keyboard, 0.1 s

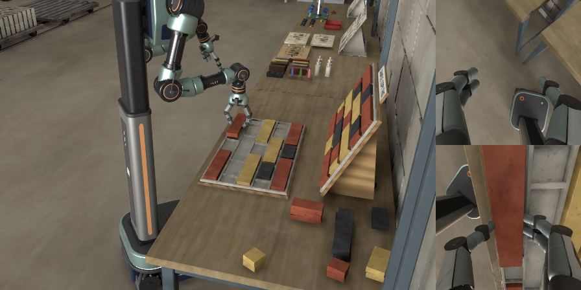R 95 885 1833, 0 100 0, 96 0 -28, 44, tips 0 -30 145, 12 31 146, -12 31 146. L -19 782 2357, 31 91 28, 54 8 -84, 102, tips 0 60 146, 12 -59 147, -12 -59 147. Base. Camera 1791, 0 48 88, 100 0 0

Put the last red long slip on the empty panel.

R> d2 x15
